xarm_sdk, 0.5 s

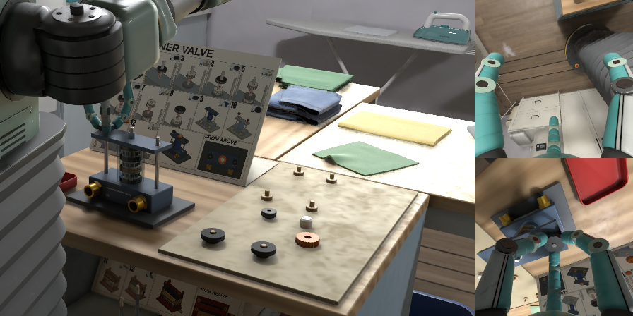R 541 -81 1018, 0 0 -100, 97 24 0, 23, tips 0 -20 147, 19 9 147, -15 10 146. L 360 276 1176, 0 0 -100, 0 -100 0, 142, tips 0 82 147, 71 -41 147, -71 -41 147. Base. Camera -762 -519 1429, 94 12 -33, 15 -99 7
right.set_servo_cartesian([541.1, -81.5, 1017.7, -179.8, 0.0, 104.1])
right.set_gripper_position(137)
right.move_thumb(0.0, -19.6, 146.6)
right.move_index(18.6, 9.3, 147.1)
right.move_middle(-15.3, 9.5, 145.7)
left.set_servo_cartesian([360.3, 276.0, 1175.5, 179.9, 0.1, 0.0])
left.set_gripper_position(850)
left.move_thumb(0.0, 82.0, 146.6)
left.move_index(71.1, -41.0, 146.5)
left.move_middle(-71.1, -41.0, 146.5)
base.move(0.0, 0.0, 0.0)

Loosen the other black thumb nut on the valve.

right.set_servo_cartesian([540.8, -81.7, 1018.6, -179.7, 0.0, 116.6])
right.set_gripper_position(92)
right.move_thumb(0.0, -20.4, 146.4)
right.move_index(18.5, 8.7, 147.1)
right.move_middle(-15.5, 8.6, 145.8)
left.set_servo_cartesian([359.9, 276.2, 1175.6, 179.9, 0.1, 0.0])
base.move(0.0, 0.2, 0.0)
